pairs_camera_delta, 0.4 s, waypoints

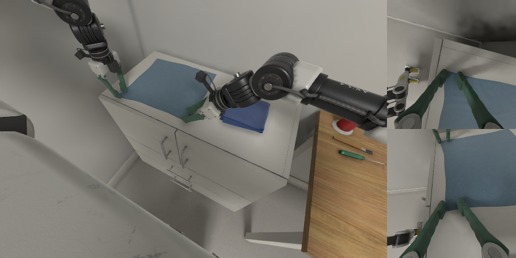R -19 -55 590, -61 19 77, 40 -76 51, 30. L -318 -162 669, 0 56 83, 40 -76 51, 25. Camera 1277, 0 -56 -83

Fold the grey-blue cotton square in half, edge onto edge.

R: position x=+0 y=+1 z=+4 rotation rx=-0.3 ry=+0.1 rz=+0.0 grip=-7 | L: position x=+0 y=+1 z=+4 rotation rx=-0.1 ry=-0.3 rz=-0.8 grip=-6
